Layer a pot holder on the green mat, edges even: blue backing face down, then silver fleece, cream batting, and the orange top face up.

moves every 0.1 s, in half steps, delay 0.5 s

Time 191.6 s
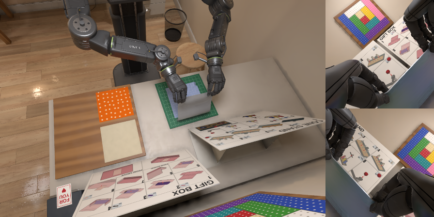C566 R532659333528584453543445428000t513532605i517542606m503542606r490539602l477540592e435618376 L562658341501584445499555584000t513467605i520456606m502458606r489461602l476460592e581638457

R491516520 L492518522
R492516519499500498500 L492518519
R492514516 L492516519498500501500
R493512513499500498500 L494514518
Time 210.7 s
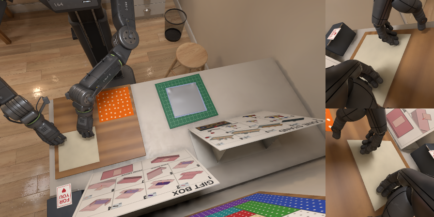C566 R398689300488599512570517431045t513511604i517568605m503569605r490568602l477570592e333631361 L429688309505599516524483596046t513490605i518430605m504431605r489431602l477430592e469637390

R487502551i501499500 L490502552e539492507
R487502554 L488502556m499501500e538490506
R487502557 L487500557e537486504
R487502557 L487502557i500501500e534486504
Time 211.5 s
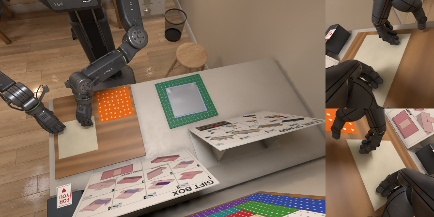C566 R394689313488599512570516431045t513511604i518568606m503568605r490568602l477570592e322631366 L425688322505599516524484596045t513489605i518432605m503432605r489431602l477430592e479640394

R486504560 L485502558i501501500
R486504560 L485504558e517494505
R485502558 L487504557e518484501
R485502555i500500501 L488502556e519474495
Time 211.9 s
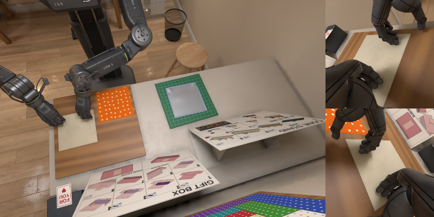C566 R392689322489599511570516431045t513511604i518568606m503568605r490568602l477570592e317631370 L423688331505599516524484596045t513489605i517432605m503432605r489431602l477430592e484639395

R487502554 L488502553e517472492
R487502551 L487502551e513470490
R487504551 L487502548i500499500e510470490
R487504548 L487502548
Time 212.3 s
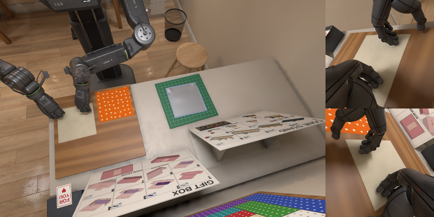C566 R390689330488599511570516431045t513511604i518568605m503568605r490568602l477570592e312630373 L420689339505599516524484596044t513490605i518433605m504432605r489431602l477430592e487638396

R489504547 L488504546m500499501e504480492
R491504543 L488504543e501482492
R491504540 L490504539i500501501e500480490
R492504535i501499500m500500501 L492504535e499482493
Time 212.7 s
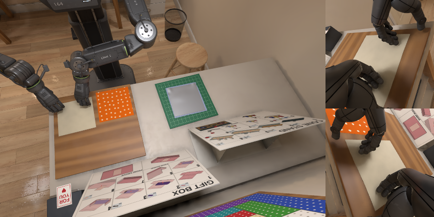C566 R387689338489599511570516431045t513511604i517568605m503568605r490568602l477570592e308630376 L418689347504599516524484596044t513489605i518433605m504432605r489431602l477430592e490634395

R492504532 L494506531
L496506524i500501500e499490496
hold
Lm500501500
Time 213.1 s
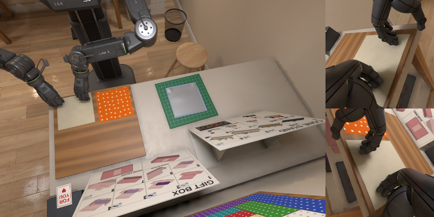C566 R386689344489599511570516431045t513511604i517568605m503568605r490568602l477570592e304629379 L416689353504599515524484596045t513490605i518431605m503432605r489431602l477430592e491630394

Li500502500
hold
hold
Rm500501500 Le500512503
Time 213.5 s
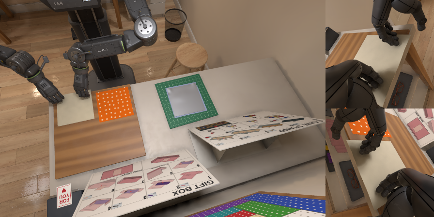C566 R385689348489599512570516431045t513511604i518568605m503568605r490568602l477570592e302628381 L415688357504599515524484596046t513489605i518431606m503431606r489431602l477430592e491628393

Le499526511
Ri500501500 Le499542518
R499504506 L499506506
R499504511 L500504510
R497504512
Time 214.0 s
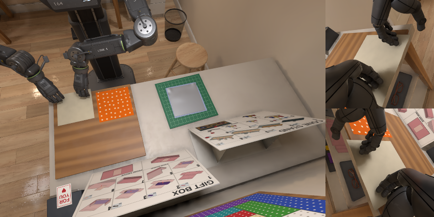C566 R385689349489599512571516431045t513511604i518567605m503568605r490568602l477570592e302628381 L415688358504599516524484596045t513490605i517432605m503432605r489431602l477430592e491627393

Ri500500501m500501501 L499504508
R498500507 L499502506m500499500e499492496
R499496506 L499496506e498482491
R500492503 L500492503i501500500
